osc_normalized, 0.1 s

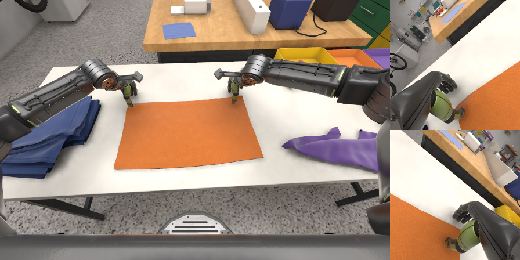R 611 -157 27, 0 0 -100, 100 2 0, 50, tips 15 15 124, 21 79 126, 4 79 125, -13 80 122, -28 82 109. L 593 259 25, -1 0 -100, -100 -3 1, 50, tips 15 -14 124, 21 -79 125, 4 -79 125, -13 -79 122, -28 -81 110. Base. Head 0 55. Camera 96 1 512, 57 0 -82, 0 -100 0

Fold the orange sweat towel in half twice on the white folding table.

[0.004, 0.002, 0.048, 0.000, 0.000, 0.000, 0.01, 0.000, 0.000, 0.000, 0.000, 0.000, 0.000, 0.000, 0.000, 0.000, 0.000, -0.007, 0.000, 0.000, 0.000, 0.000, 0.002, -0.001, 0.049, 0.000, 0.000, 0.000, 0.00, 0.000, 0.000, 0.000, 0.000, 0.000, 0.000, 0.000, 0.007, 0.000, 0.000, 0.000, 0.000, 0.000, 0.000, 0.000, 0.000, 0.000, 0.000, 0.000, 0.000]
